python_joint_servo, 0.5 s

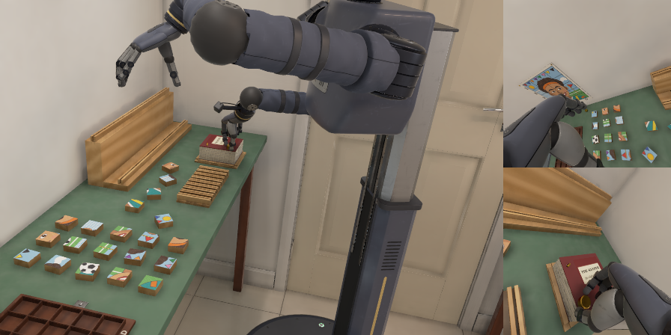R joints -37 24 15 129 -8 -85 75, 264 -445 856, 0 0 -100, 32 -95 0, 14, tips 16 26 124, 17 65 124, 7 45 70, -10 42 62, -21 40 56. L joints 99 16 -85 106 64 -94 88, 508 -30 1182, 0 0 -100, -100 0 0, 96, tips 15 12 123, 21 -106 124, 4 -106 125, -13 -107 122, -28 -104 102. Torso joints 794. Base. Camera 466 1025 1470, -17 -89 -42, -98 15 8
right.servo_j([-0.643, 0.416, 0.265, 2.258, -0.138, -1.486, 1.315])
right.gripper.move(0.014)
right.move_thumb(0.016, 0.026, 0.124)
right.move_index(0.017, 0.065, 0.124)
right.move_middle(0.007, 0.045, 0.070)
right.move_ring(-0.010, 0.042, 0.062)
right.move_little(-0.021, 0.040, 0.056)
left.servo_j([1.735, 0.272, -1.486, 1.845, 1.111, -1.644, 1.535])
left.gripper.move(0.096)
left.move_thumb(0.015, 0.012, 0.123)
left.move_index(0.021, -0.106, 0.124)
left.move_middle(0.004, -0.106, 0.125)
left.move_ring(-0.013, -0.107, 0.122)
left.move_little(-0.028, -0.104, 0.102)
torso.move(0.794)
base.move(0.000, 0.000, 0.000)

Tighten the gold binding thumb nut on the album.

right.servo_j([-0.642, 0.416, 0.264, 2.257, -0.137, -1.486, 1.315])
right.gripper.move(0.000)
right.move_thumb(0.006, 0.039, 0.124)
right.move_index(0.027, 0.053, 0.123)
left.servo_j([1.735, 0.272, -1.486, 1.844, 1.111, -1.644, 1.535])
